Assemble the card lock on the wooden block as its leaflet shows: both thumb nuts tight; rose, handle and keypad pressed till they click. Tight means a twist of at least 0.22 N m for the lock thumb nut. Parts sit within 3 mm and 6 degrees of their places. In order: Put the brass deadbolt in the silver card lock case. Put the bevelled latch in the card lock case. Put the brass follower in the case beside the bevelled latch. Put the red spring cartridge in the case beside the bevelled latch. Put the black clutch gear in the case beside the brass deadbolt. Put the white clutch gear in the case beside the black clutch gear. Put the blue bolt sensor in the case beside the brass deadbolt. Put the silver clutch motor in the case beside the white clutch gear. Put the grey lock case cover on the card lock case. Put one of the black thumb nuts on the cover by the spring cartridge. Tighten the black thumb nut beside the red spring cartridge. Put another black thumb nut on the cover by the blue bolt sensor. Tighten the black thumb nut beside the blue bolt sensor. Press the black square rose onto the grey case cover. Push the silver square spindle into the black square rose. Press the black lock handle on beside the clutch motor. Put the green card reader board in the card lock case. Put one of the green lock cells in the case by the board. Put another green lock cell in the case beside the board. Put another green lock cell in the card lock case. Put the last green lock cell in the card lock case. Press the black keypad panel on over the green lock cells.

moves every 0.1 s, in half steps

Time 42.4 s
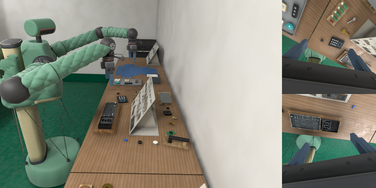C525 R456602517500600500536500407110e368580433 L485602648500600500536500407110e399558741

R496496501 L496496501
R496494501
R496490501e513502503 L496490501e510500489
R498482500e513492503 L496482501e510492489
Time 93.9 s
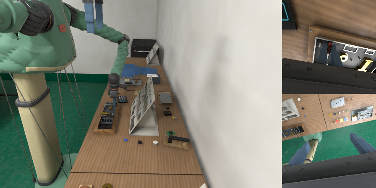C525 R467514400500600500500500400110e354492353 L455674574499600500500500400011e462567689

L498500502
L498490502
L498480502
L498476502
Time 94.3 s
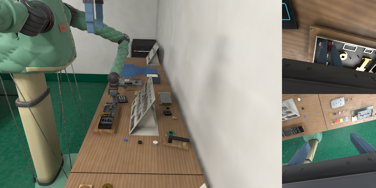C525 R467514400500600500500500400110e354492353 L455672574500600500501500400011e461566689

L498484502
hold
hold
hold
L498508500
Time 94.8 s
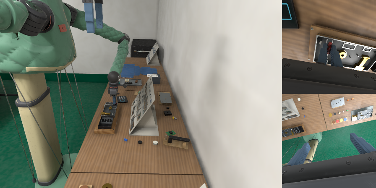C525 R467514400500600500500500400110e354492353 L454670574500600500501500400011e462566690

L498520500
L498522502
L500516502
L498510502
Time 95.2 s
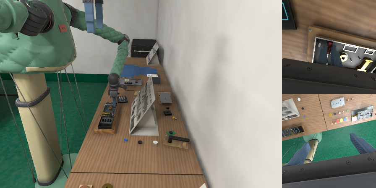C525 R467514400500600500500500400110e354491353 L454674574499600500501500400011e461567689

hold
hold
hold
L498500502
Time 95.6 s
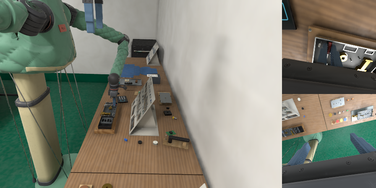C525 R467514400500600500500500400110e354492353 L455674574499600500500500400011e461567689

L498490502
L498482502
L498478502
L498484502
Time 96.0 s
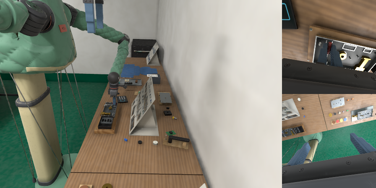C525 R467514400500600500500500400110e354492353 L455671574500600500501500400011e461566689

hold
hold
hold
L497508504
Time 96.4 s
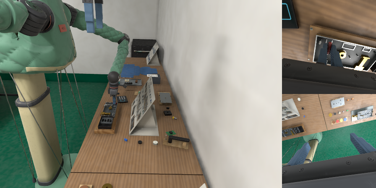C525 R467514400500600500500500400110e354492353 L455670574500600500501500400011e462566689

L497518504
L497522504
L498518502
L498510502
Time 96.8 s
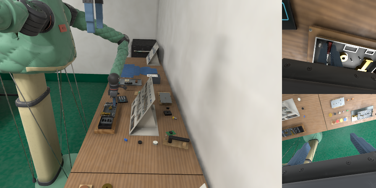C525 R467514400500600500500500400110e354491353 L454674574499600500500500400011e461567689

hold
hold
hold
L498496502
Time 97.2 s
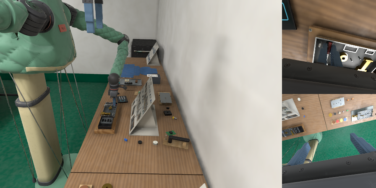C525 R467514400500600500500500400110e354492353 L455674574499600500500500400011e461567689

L500484502499500496500
L500482502499500485500
L500490502501500476500
L500494502500500469500
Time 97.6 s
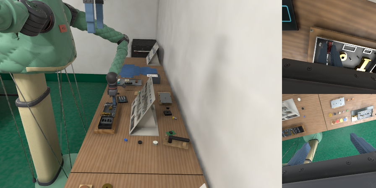C525 R467514400500600500500500400110e354492353 L455672574506600500500500400011e460568690

L502494502500500469500
L502494502500500469500e497514493
L500496502501500472500
L500498502501500482500
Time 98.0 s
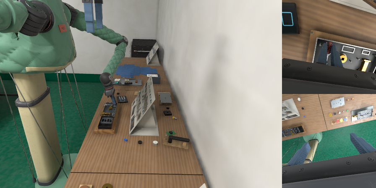C525 R467514400500600500500500400110e354492353 L455671574529596500500499400011e458572690

L500498502
hold
hold
hold
hold
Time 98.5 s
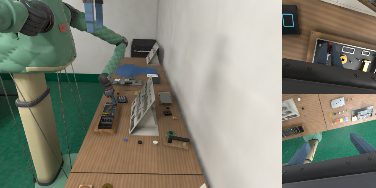C525 R467514400500600500500500400110e354492353 L456671574533594500500500400011e458572689

hold
L496498501
hold
hold
hold
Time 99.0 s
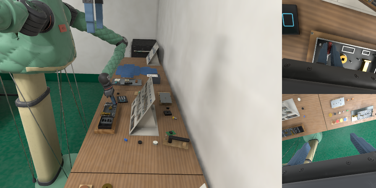C525 R467514400500600500500500400110e354492353 L455671574533594500500500400011e458573689

L500506502
L500512502498502498500
L496508501
L491502502500500500500
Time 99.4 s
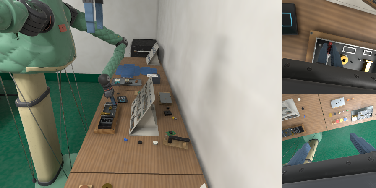C525 R467514400500600500500500400110e354492353 L455673574534594499499500400011e457573689

L494504501500500510500
L498508502499500518500
L498510502499500524500
L498508502499500524500
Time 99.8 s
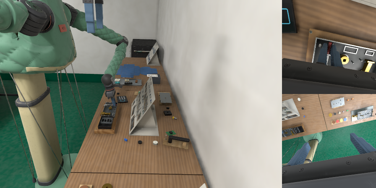C525 R467514400500600500500500400110e354492353 L455674574523597500500500400011e458571689

L498504502499500516500
L498504502498500508500
L498504502499500504500
hold
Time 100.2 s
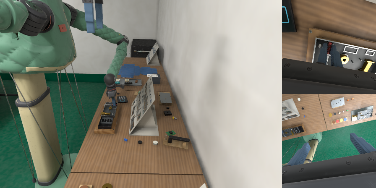C525 R467514400500600500500500400110e354492353 L455674574514599500500500400011e460570689

hold
L498504502500500500514
L498504502500500500506
hold
hold
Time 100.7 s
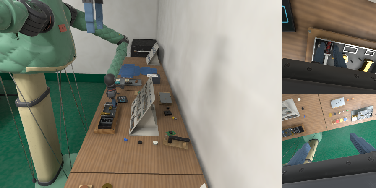C525 R467514400500600500500500400110e354492353 L455675574514599500500500400019e460570689

hold
hold
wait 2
L500488502
L503472507
